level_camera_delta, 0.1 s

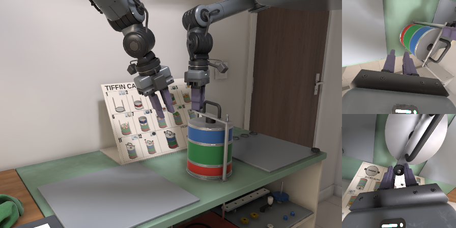R 94 206 1016, 0 100 0, -42 0 -91, 29. L -15 191 856, 33 93 18, 81 -38 45, 24. Base. Camera 414, 0 23 97, 100 -1 0

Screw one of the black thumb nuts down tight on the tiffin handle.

R498500500500499501515 L499500500500500500500 B500500500
